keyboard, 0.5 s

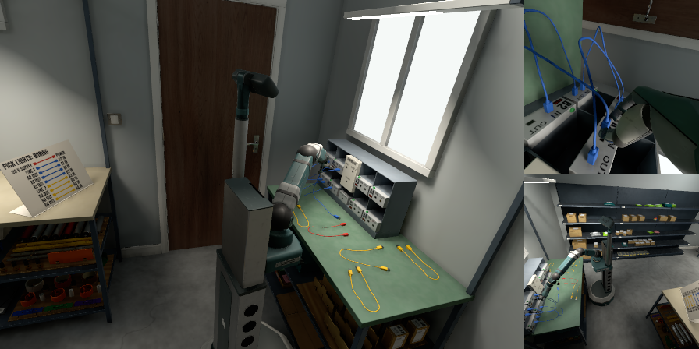R 512 687 1728, 79 52 32, -40 5 91, 4, tips 17 33 124, 16 59 126, 7 45 63. Base. Camera 918, 4 41 91, 100 -10 0

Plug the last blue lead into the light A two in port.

> d11 r1 w5 k1 e1 j1 x4
